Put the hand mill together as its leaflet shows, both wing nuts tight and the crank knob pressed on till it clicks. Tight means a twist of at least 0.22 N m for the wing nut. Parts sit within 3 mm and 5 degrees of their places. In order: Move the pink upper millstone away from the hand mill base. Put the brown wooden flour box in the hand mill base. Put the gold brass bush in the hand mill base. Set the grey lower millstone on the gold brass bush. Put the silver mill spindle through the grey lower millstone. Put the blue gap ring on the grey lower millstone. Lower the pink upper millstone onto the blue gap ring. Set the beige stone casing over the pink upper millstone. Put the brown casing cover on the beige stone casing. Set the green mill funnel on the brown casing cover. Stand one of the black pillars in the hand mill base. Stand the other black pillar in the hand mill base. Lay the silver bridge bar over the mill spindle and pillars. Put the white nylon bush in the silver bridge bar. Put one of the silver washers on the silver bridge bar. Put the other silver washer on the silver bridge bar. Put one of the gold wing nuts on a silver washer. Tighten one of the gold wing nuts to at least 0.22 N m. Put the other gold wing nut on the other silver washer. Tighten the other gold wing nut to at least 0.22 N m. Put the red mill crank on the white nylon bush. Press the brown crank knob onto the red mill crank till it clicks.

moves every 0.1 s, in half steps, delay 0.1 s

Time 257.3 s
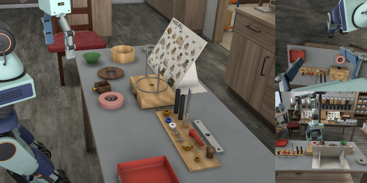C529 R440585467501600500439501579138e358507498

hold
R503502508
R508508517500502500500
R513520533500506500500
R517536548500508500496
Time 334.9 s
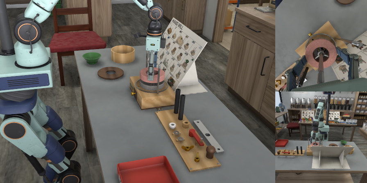C529 R517648561500600499516501599115e447527561

R500506500
R500506500
R500502500
R500500500
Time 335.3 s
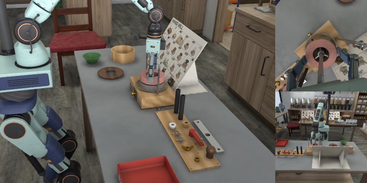C529 R517650561500600499516501599115e448528561

R500500500
R500500500
hold
hold
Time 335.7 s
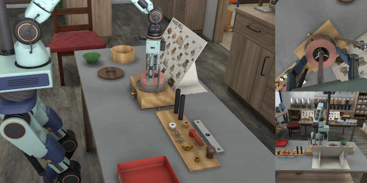C529 R517651561500600499516501599115e449529561

R498500500502500500515
R498500500502500500511
hold
hold
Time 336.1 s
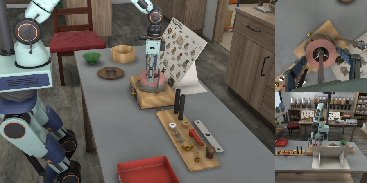C529 R517651561500600500516500599125e449529561

R498498500
R495484507
R492468519
R482462540498502500500
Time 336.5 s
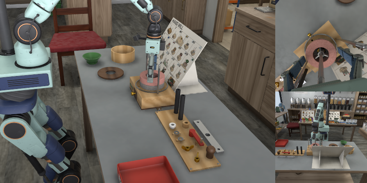C529 R517650562500600500516500599126e448528561

R470462559498502500460
R462468578500502500460
R459474587500502500460
R455482591500502500460
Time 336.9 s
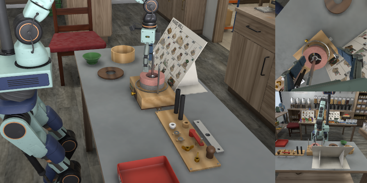C529 R511642574501600499517501599121e440523565

R455486591500502500460
R459488591500502502460e472496537
R462488595500502502460
R462490595502502502460
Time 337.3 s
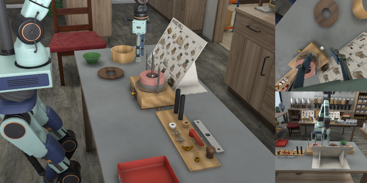C529 R502638594501600499519501598067e433521572

R459490593502502500473
R455494593500502500500
R454498595500502500500
R454502599
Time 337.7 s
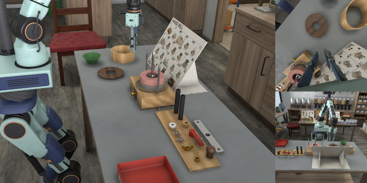C529 R493636614501600499520501598025e428521580

R456504595502502500500
R456508595502504500500
R457514593
R457524591500502502500
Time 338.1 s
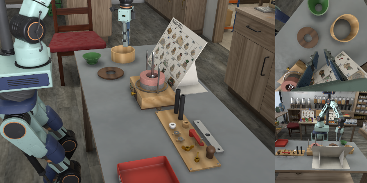C529 R483637635501600499522500597025e424524589

R460532583
R465542572502502500500
R476548555
R487544532
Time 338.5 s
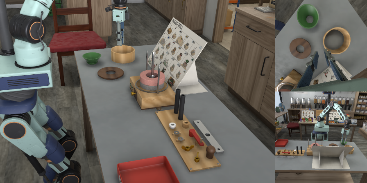C529 R474644653500600499524501597025e423531599

R495536513
R498522502
R500512500
R502504500
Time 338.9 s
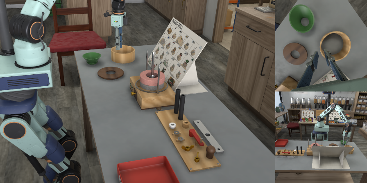C529 R473652658500600499524500597025e424536603

hold
hold
hold
R501486506
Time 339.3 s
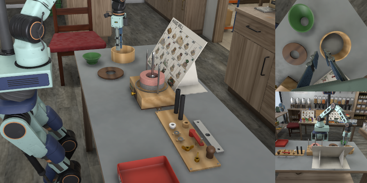C529 R473652658500600500524500597025e424536603

R504474516
R508474535
R514482555
R522488574
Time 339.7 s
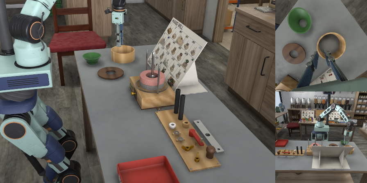C529 R474648663500600500524500597025e424537604

R525490584
R525496586
R520502580
R517512569
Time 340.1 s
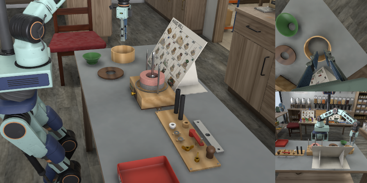C529 R479646681500600499524501597025e429551613

R515520551
R509526529
R503528514
R500520504
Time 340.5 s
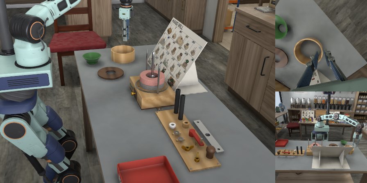C529 R482650690500600499524501597025e433570619

R500512500
hold
hold
hold
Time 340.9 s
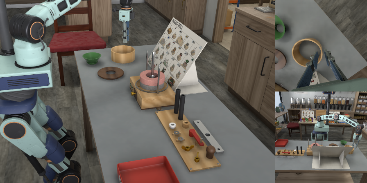C529 R482652690500600500524500597025e433571619

hold
R502518500
R502534500
R502540500
R500530502
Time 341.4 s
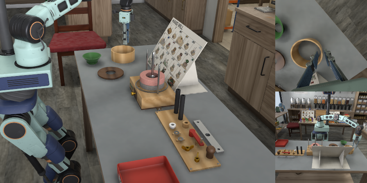C529 R482657690500600500524500597025e434573620

R500520500
hold
hold
R500498500500500500475
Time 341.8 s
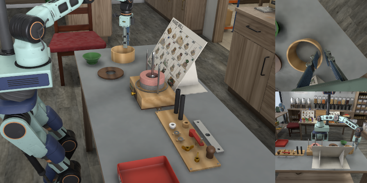C529 R482661690500600500524500597025e434575620

hold
hold
hold
hold
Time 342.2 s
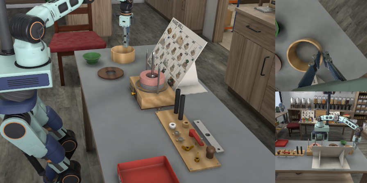C529 R482661690500600500524500597006e434575620

hold
hold
hold
R501480494
R505460485
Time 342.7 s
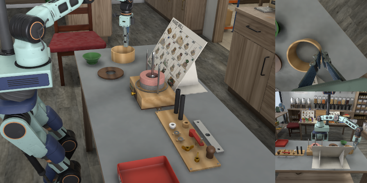C529 R482660690500600500524500597006e434575620

R511440469
R517432454
R522422437
R526422425
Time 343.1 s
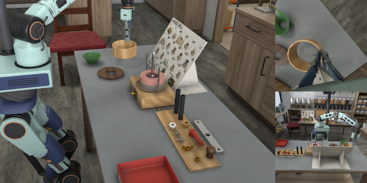C529 R485647682501600500524499597006e433562616

R528424421
R530426418
R529428416
R531430416
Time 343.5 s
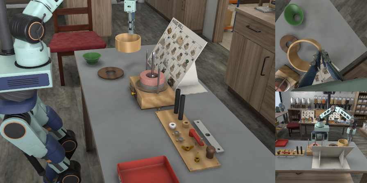C529 R491631665501600501524499597006e432544605

R531434416
R531440414
R529442412
R529444412
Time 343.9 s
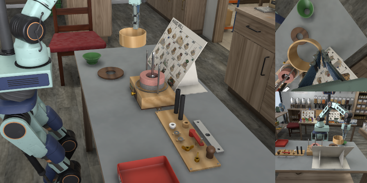C529 R497617647500600501524499597006e432532593

R531446410
R533450408e496474462
R534454404
R534460404
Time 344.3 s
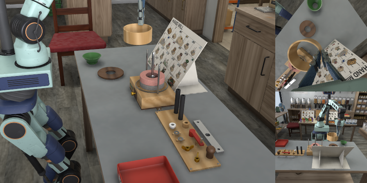C529 R504606627500600500524499597006e431525583

R536466400
R536472400
R536480398
R535490396
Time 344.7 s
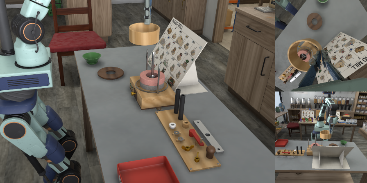C529 R512599605500600500524500597006e431521574

R536506398
R536520402
R528538423
R520554446
